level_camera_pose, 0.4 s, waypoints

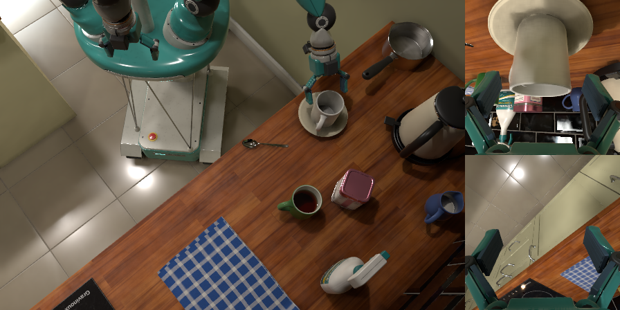R -232 848 544, 0 100 0, 100 0 -8, 96. L 279 1045 534, 21 81 -54, 94 0 35, 96. Camera 1139, 1 95 32, 100 -1 0
R442712386500600500600500492096 L570761383521581446594500535096

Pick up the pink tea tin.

L568752383520581444594500534096
